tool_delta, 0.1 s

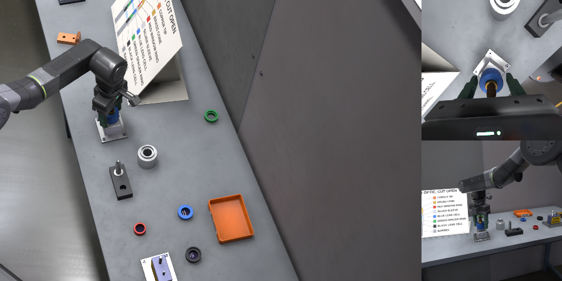R -119 1503 1024, -1 100 0, -48 0 -88, 64. Camera 1582, 10 84 53, 99 -12 0

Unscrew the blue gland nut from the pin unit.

R501500500500500554500
